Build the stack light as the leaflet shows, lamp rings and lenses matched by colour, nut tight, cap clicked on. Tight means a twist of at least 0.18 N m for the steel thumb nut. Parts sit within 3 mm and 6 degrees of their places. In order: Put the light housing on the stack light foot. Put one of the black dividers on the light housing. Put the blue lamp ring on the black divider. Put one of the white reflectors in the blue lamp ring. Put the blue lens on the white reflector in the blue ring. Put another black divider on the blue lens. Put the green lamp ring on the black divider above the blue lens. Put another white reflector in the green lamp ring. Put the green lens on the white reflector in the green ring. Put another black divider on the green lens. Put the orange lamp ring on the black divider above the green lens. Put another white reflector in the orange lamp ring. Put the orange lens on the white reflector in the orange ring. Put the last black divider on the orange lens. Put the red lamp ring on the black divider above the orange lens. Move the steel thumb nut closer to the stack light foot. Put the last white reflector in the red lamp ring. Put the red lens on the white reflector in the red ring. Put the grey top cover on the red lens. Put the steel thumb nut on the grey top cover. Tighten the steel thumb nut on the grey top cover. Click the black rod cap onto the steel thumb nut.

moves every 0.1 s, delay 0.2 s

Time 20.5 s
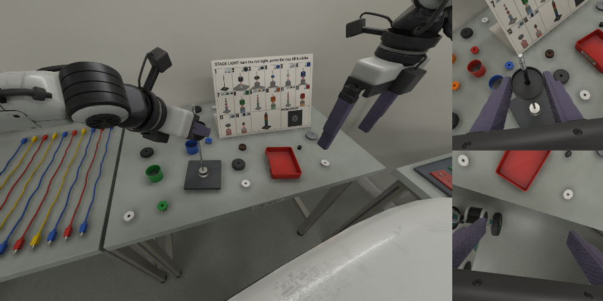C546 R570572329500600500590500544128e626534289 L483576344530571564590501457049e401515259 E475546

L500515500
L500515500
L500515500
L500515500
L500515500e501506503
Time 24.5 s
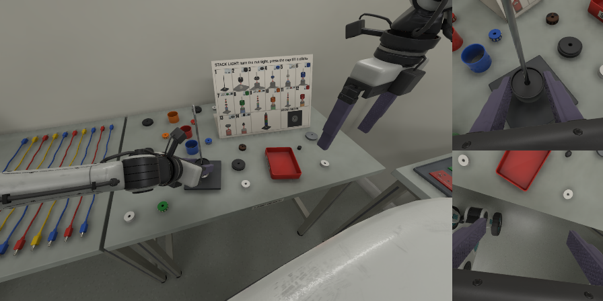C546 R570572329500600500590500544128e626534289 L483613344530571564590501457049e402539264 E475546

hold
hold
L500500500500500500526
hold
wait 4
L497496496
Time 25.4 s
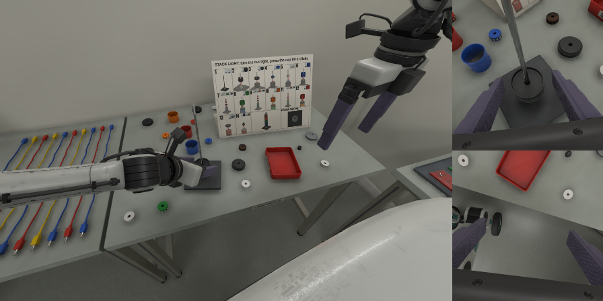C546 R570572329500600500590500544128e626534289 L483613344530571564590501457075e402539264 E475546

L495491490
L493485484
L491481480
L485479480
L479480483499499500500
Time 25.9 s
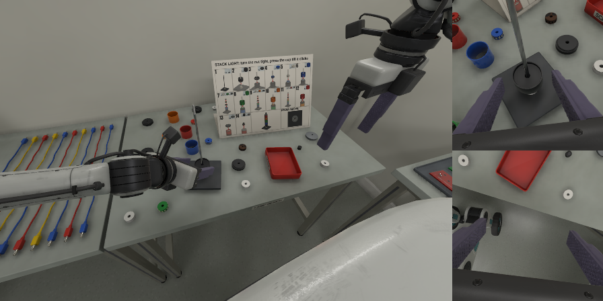C546 R570572329500600500590500544128e627534289 L480608339530570564590501457075e398537261 E475546

L472486497499498500500e485484482
L467494512500497500500e489488486
L465499520500497500500
L465501521500497500500
L465502521500497500500
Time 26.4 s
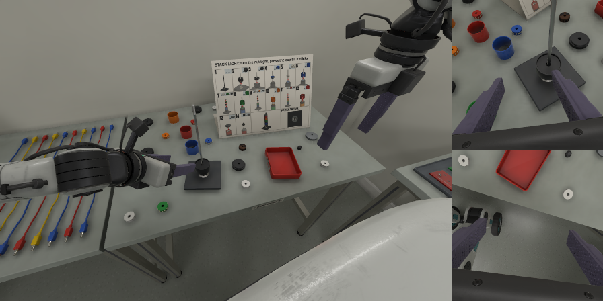C546 R570572329500600500590500544128e627534289 L464601338527571565592501461075e389529250 E475546

L465502521500496501500
L466501521500496501500e499495498
Re500502501 L466501521500497500500e500494499
L466501521500497500500e500496499
L466501521500496500500e501499501
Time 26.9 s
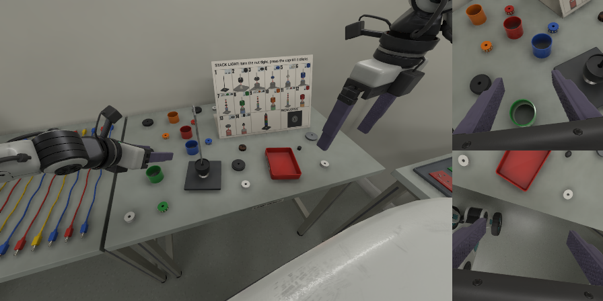C546 R570572329500600500590500544128e627534289 L444602350523571567594501466075e387527248 E475546

L467502521500497500500e502502503
L468506521500497500500e503506505
L472514521500497500500
L479521521501498501500
L489527518501498501500
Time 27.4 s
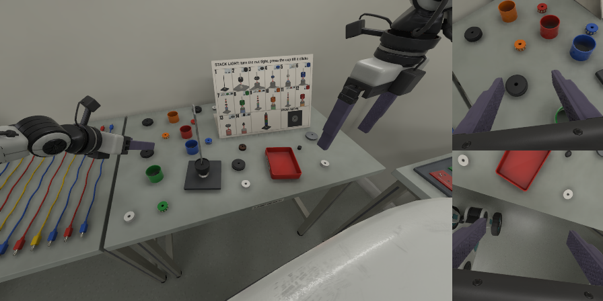C546 R570572329500600500590500544128e626534289 L427605362520571568596500472075e389529250 E475546

L496529514
L501526511
L502522508500500500500
L502516506
L501511505e506505506
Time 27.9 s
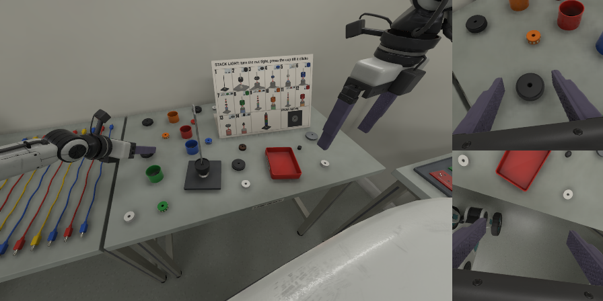C546 R570572329500600500590500544128e626534289 L425619369518571568596501473075e393541256 E475546

L500506503
hold
hold
hold
L501500500500500500496
hold
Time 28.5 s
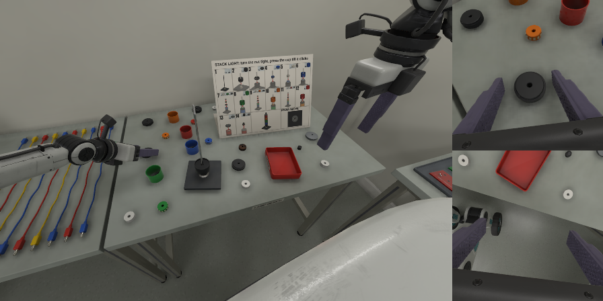C546 R570572329500600500590500544128e626534289 L425622370518571568596501473075e395542258 E475546

hold
L500499500500500500496
hold
L500500500500500500496
hold
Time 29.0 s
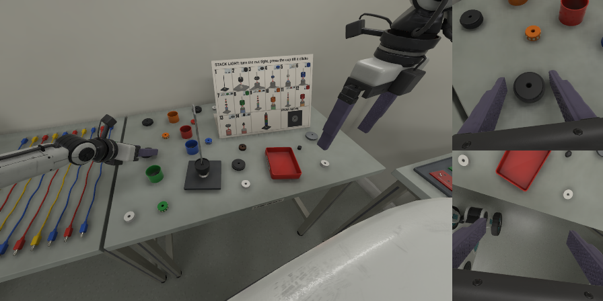C546 R570572329500600500590500544128e626534289 L425622370518571568596501473067e395542258 E475546

L500500500500500500496
hold
L500500500500500500496
hold
L500500500500500500496
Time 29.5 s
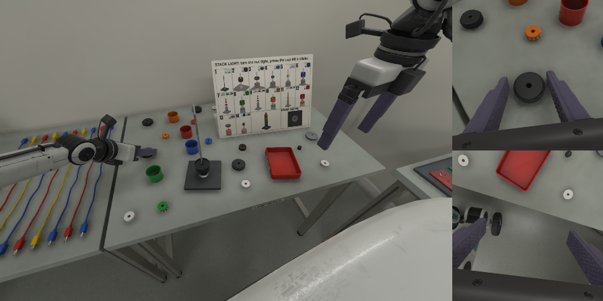C546 R570572329500600500590500544128e626534289 L425622370518571568596501473055e395542258 E475546

hold
L500500500500500500496
hold
L500500500500500500496
hold
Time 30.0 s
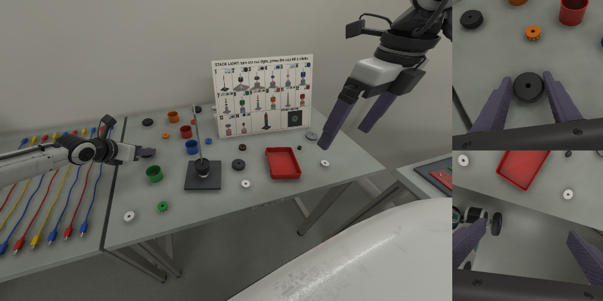C546 R570572329500600500590500544128e626534289 L425622370518571568596501473049e395542258 E475546

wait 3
L500493500
L500484500
L500475500
L501469499
L503462498
L507459496500501500500e496474494
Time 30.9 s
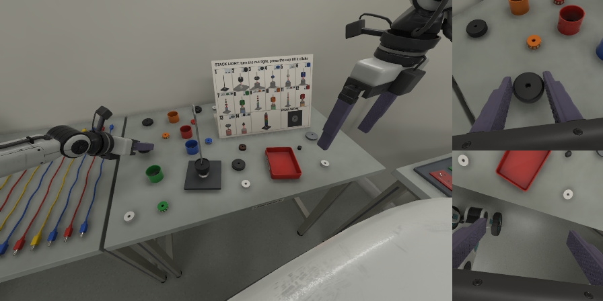C546 R570572329500600500590500544128e626534289 L425612370518571568596501473049e393537256 E475546

L511459493e497473493
L515462490500502500500e497476492
L518464489500503500500e498478492
Re501496499 L519464488e499479493
L520465488499502500500e499480493
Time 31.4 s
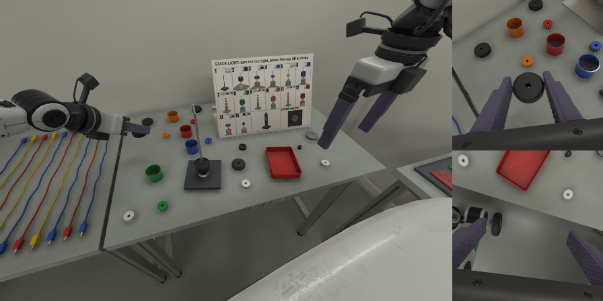C546 R570571329500600500590500544128e626535289 L432589366520570568596502471049e392522252 E475546

L520465488499503500500e501480494
L521466488500503500500e502481493
L521465487500503500500e502482492
L520465487500503499500e502482493
L519464488500503499500
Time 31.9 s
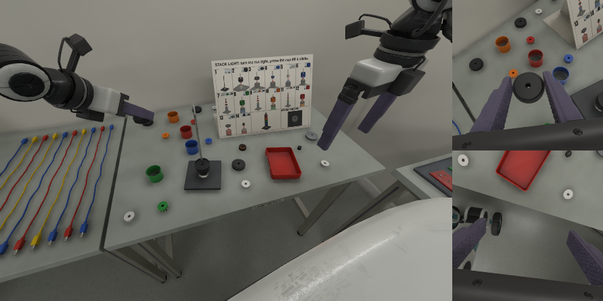C546 R570572329500600500590500544128e627534289 L442572360522571567594502467049e392513249 E475546

L520465488
L521465487500502500500
L524467487500503500500
L527471488499503500500e511483499
L533481488499503500500e514483501
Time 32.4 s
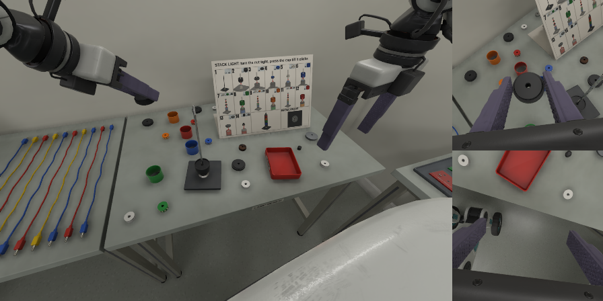C546 R570572329500600500590500544128e627534289 L453553353525570566593501463049e393504245 E475546

L537490489500503500500
L537499490
L534504492500502500500
L530507494
L524507496500501499500
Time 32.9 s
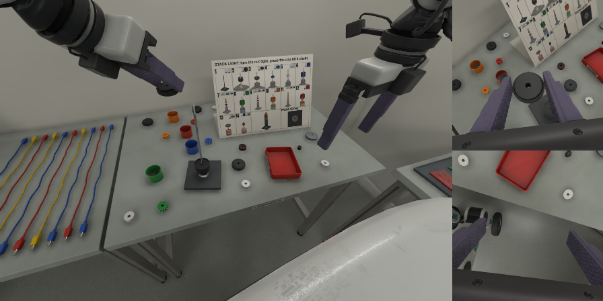C546 R570572329500600500590500544128e626534289 L474546346528571564591501458049e402495248 E475546

L518506497
L513504497500501500500e508495503
hold
hold
hold
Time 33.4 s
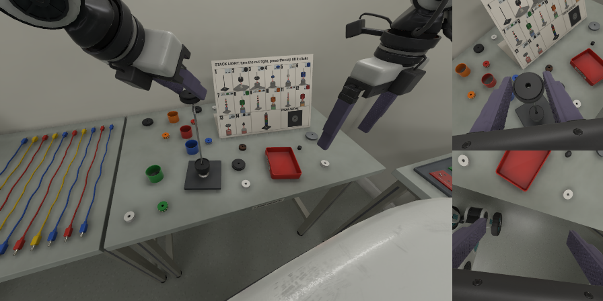C546 R570572329500600500590500544128e626534289 L483549344530571564590501457049e407494250 E475546

L500500500
hold
L501501500
L501502501
L501503501
L501503500
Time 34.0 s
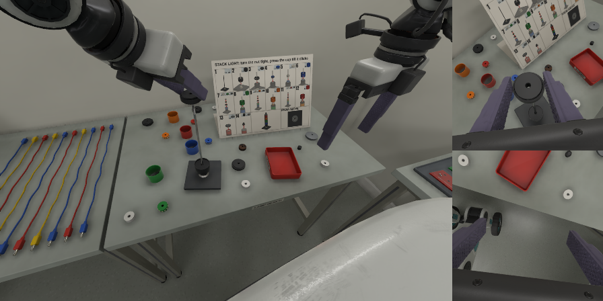C546 R570572329500600500590500544128e626534289 L483549344530571564590501457049e407493250 E475546

L500504499
L500505500
L500505500
L500505500
L500504500
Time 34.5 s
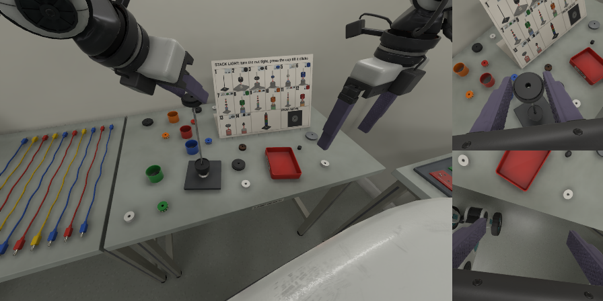C546 R570572329500600500590500544128e626534289 L483551344530571564590501457049e407494251 E475546

L500504500
L500505500
L500506500
L500505500
L500505500
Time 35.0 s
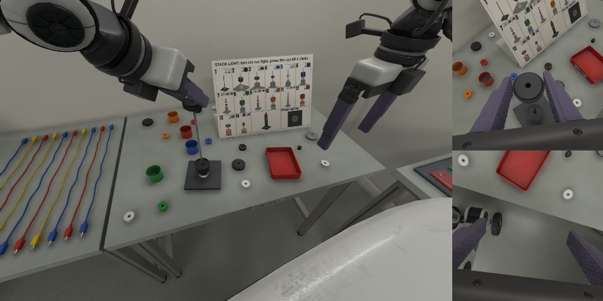C546 R570572329500600500590500544128e626534289 L483554344530571564590501457049e407495252 E475546

L500505500
L500505500
L500505500
L500505499
L500505499
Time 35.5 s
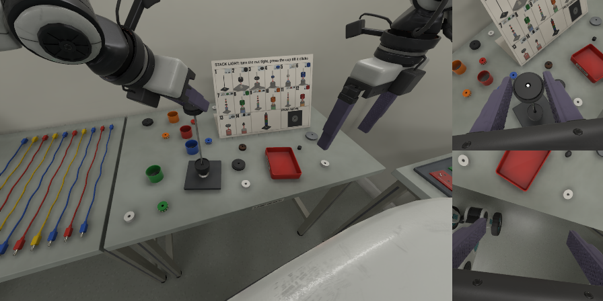C546 R570572329500600500590500544128e626534289 L483557344530571564590501457049e407496252 E475546

L500505500
L500505500
L500505500
L500504500
hold
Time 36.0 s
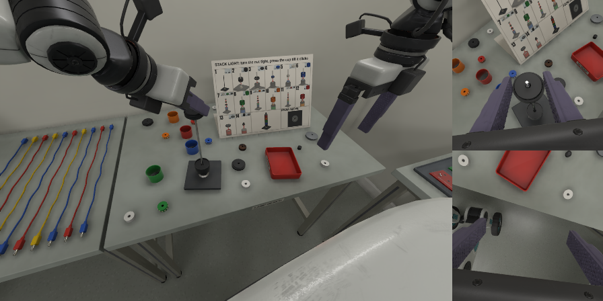C546 R570572329500600500590500544128e626534289 L483560344530571564590501457049e407497253 E475546

hold
hold
L500502500e502497499
L500506500
L500509500
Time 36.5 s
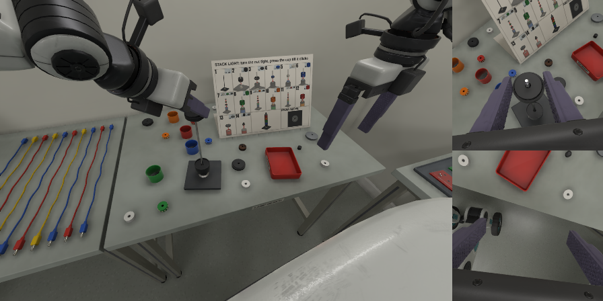C546 R570572329500600500590500544128e627534289 L483561344530571564590501457049e407496253 E475546

L500513500
L501515500
L501516500
L501516500
L501517500
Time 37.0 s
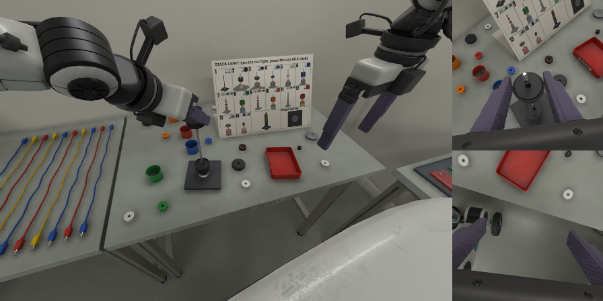C546 R570572329500600500590500544128e627534289 L483568344530571564590501457049e407499255 E475546

L500517500
L500517500e501505504
L500517500
L500517500
L500516500
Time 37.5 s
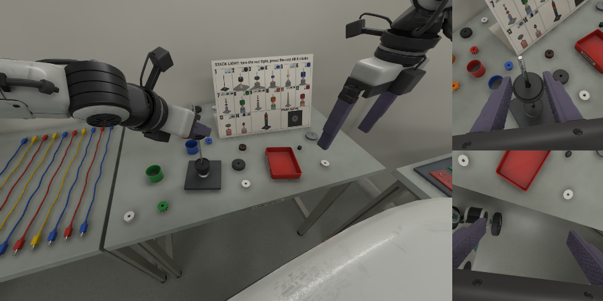C546 R570572329500600500590500544128e626534289 L483577344530571564590501457049e407502257 E475546

L500516500
L500517500
L500517500
L500517500
L500517500e500510505
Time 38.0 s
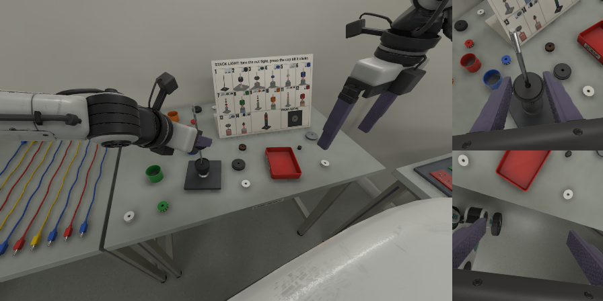C546 R570572329500600500590500544128e626534289 L483587344530571564590501457049e407508260 E475546

L500516500e501510505
L501516500e500512505
L501517500e499513505
L501517500e499514504
L500516500e499513503
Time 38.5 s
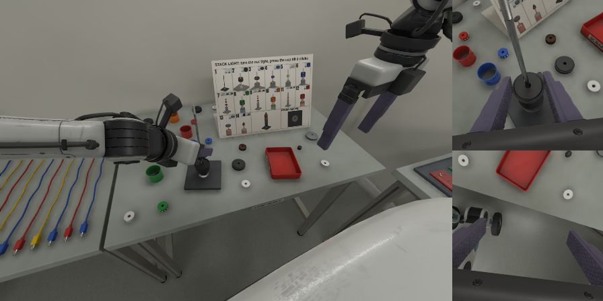C546 R570572329500600500590500544128e627534289 L483595344529571564590501457049e407514263 E475546

L500514500e499512503
L500512500e499510503
L500510500e499509502
L500508500e500507501
L500504500e500504501
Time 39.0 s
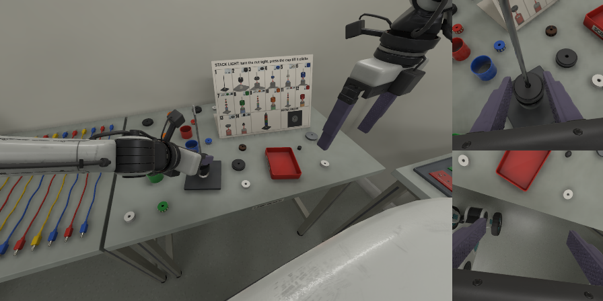C546 R570572329500600500590500544128e627534289 L483604344530571564590501457049e406521265 E475546

L500502500e500502501
Le500501500
hold
hold
hold
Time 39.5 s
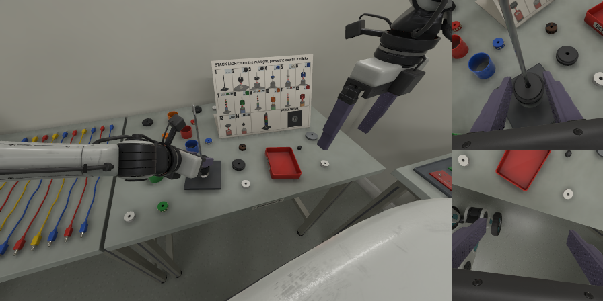C546 R570572329500600500590500544128e627534289 L483605344530571564590501457049e406522265 E475546

L500500500
L500502500
hold
L500502500
L500502500
L500502500
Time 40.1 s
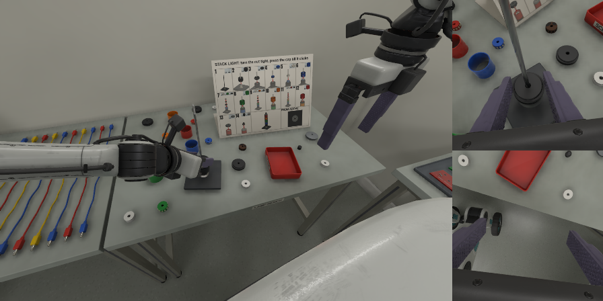C546 R570572329500600500590500544128e626534289 L483605344530571564590501457049e406523265 E475546

L500502500
L500502500
hold
L500502500
L500503500
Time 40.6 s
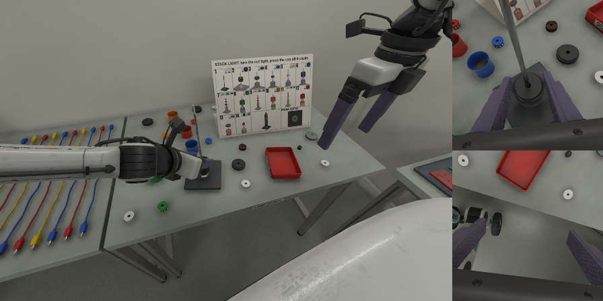C546 R570572329500600500590500544128e626534289 L483606344530571564590501457049e406524265 E475546

L500500500
hold
hold
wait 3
L500500500500500500526
hold
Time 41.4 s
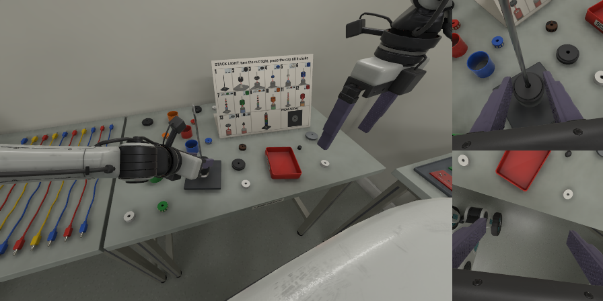C546 R570572329500600500590500544128e626534289 L483606344530571564590501457049e406524265 E475546

hold
hold
hold
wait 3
R494501504502499501460 L498499496
R488503508503499502460 L496498491
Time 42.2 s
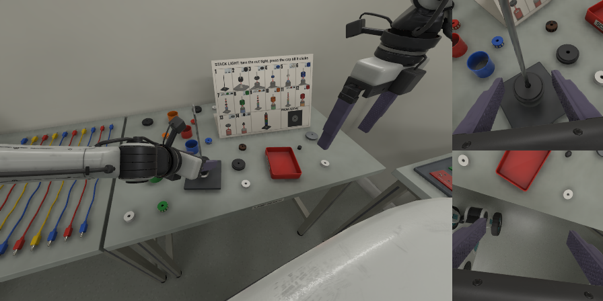C546 R570572329500600500590500544128e626534289 L483606344530571564590501457075e406524265 E475546

R482504512505498503460 L493497487
R477506516507497504500 L491497483
R471507519508497505460 L487497478500499500500
R468507521508496505460 L482497474
R467507522509496505468 L476499475500497500500e478499479
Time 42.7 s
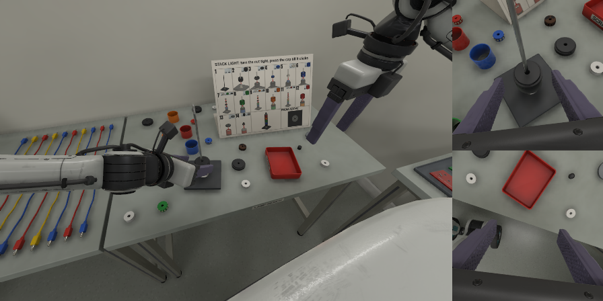C546 R559574337494599510588501548078e623539295 L478605336529571564591501458075e399524260 E475546

R468506522509496506500 L471500478500495500500e478499477
R468506521509496506500 L468501480500495500500e477502474
R468507521509497506500 L466503481500495500496e478503472
R468507521509497506500 L466504481500494500500
R469507521509496505500 L466503481499494500500
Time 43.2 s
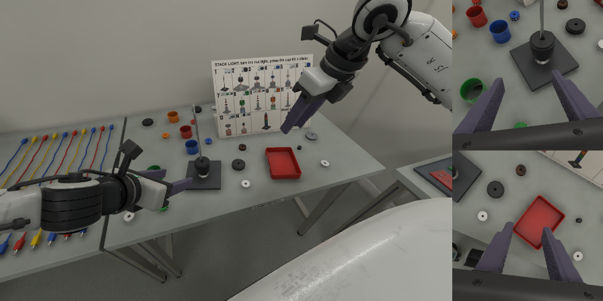C546 R541578349482595525584501554046e615547304 L462605323524570567594501465075e386524246 E475546

R469507521509496505500 L466503481499494500496
R468508521509497506500 L466503482500495500500e484502466
R469511519509497505500 L468503482500495500496e487501467
R470513518508497505500 L471502484500495500500
R471516517507498505500 L475502487500495501496e491508473
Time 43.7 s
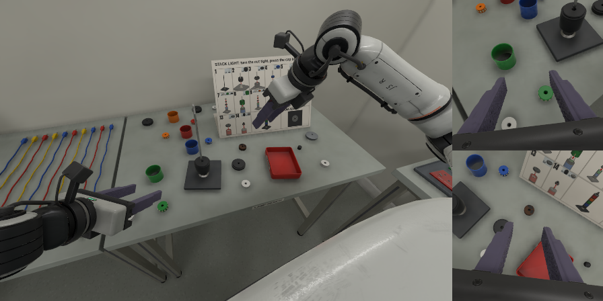C546 R525582360472588537581500559046e609553309 L445606314518571569597501474064e378526231 E475546

R471518516506498504500 L480503489499496501500e492511475
R472520515505498504500 L485502492499497500496e495508481
R473520514505499504500 L489501494e497503486
R474521513504499503500 L495500497500499500496
R474522512504499503500
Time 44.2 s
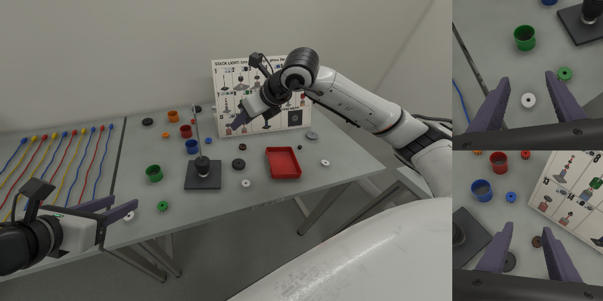C546 R507593370463581547578499563046e600563313 L433607307512571569598501482056e372530214 E475546

R475522513504499503500
R475521512504499504500
R476520511504499503500
R478519511504499503500
R481517510503499503500 L500500500500500500503
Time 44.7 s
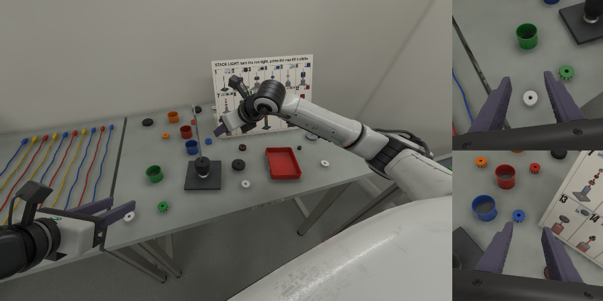C546 R494603376458575551577499564046e593570314 L433608307512571569598501482052e372530214 E475546

R485513508503499502500
R488510505
R492507504501500501500
R496503502 L500500500500500500496
hold
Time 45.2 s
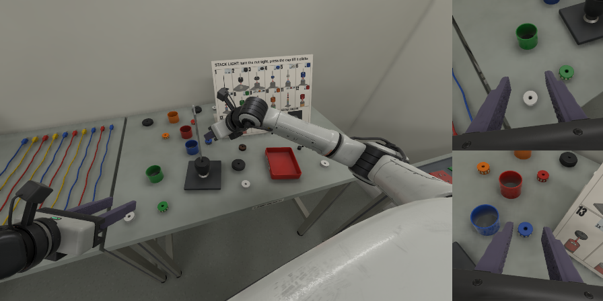C546 R485611381455572553576499565046e585576314 L433608307512571569598501482055e372530214 E475546

hold
R500500500
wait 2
R499503502
R497507504 L499500500500500500503
R495511505
R495513507 L500500500
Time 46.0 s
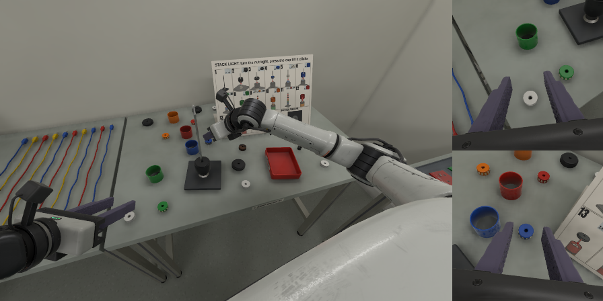C546 R484612382455571554576499565046e584577314 L433608307512571569598501482051e372530214 E475546

R494514508
R494515507 L500500500500500500496
R494513506 L500500500
R496511505
R497508504
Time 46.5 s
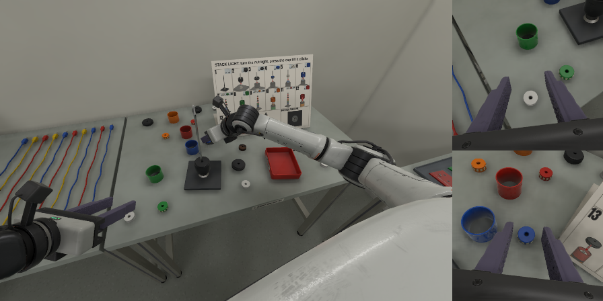C546 R481620385455571553576499565046e580579314 L433608307512571569598501482054e372530214 E475546

R498506503
hold
hold
R500500500
hold
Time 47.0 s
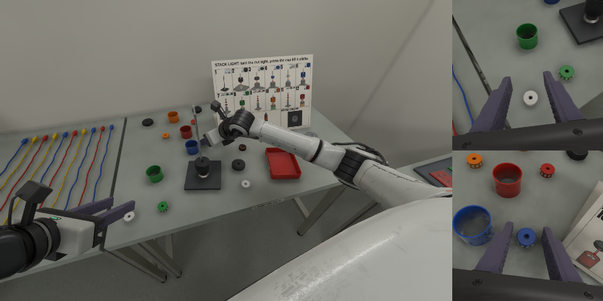C546 R479623387455571554576499565046e578580314 L433608307512571569598501482050e372530214 E475546

R500500500500500500496
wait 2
R500500500500500500496
hold
R500500500500500500496
hold
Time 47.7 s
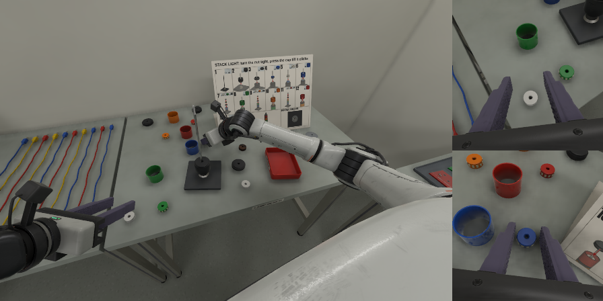C546 R479623387455571554576499565039e578580314 L433608307512571569598501482050e372530214 E475546

R500500500500500500496
hold
R500500500500500500496
hold
R500500500500500500496
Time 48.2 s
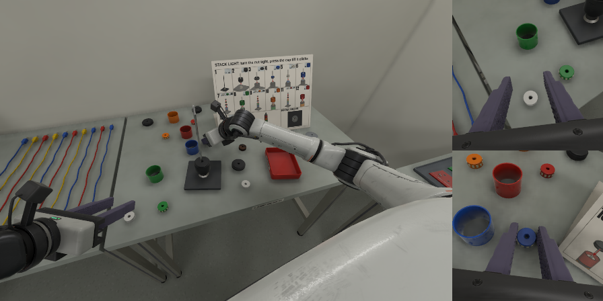C546 R479623387455571554576499565031e578580314 L433608307512571569598501482050e372530214 E475546

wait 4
R500493500
R500486500
R501478499e501496503
R501471499
R501466498
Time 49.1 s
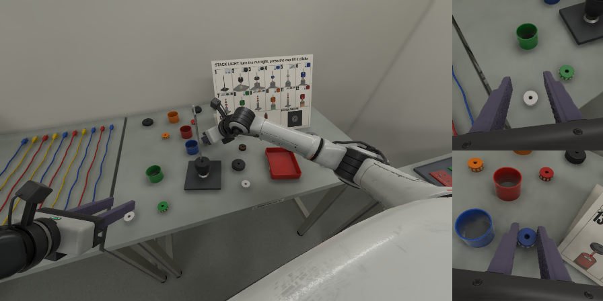C546 R479619387455571553576499565028e579579315 L433608307512571569598501482050e372530214 E475546

R502464497500499500500
R503463495500498500500
R503462494500498500500
R504462494500498500500
R504462494500497500500
